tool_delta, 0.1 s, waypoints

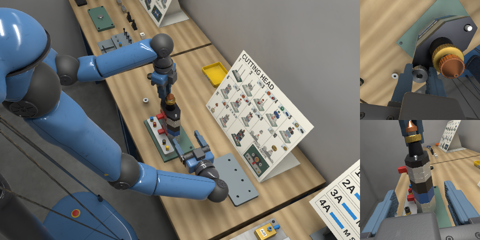R 24 960 665, -43 1 90, 90 0 43, 76. L -55 894 828, 0 100 0, -48 0 -88, 25. Base. Camera 1105, 0 79 62, 100 0 0

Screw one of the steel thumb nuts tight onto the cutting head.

R500500500500499499500 L500500503500500523476 B500500500
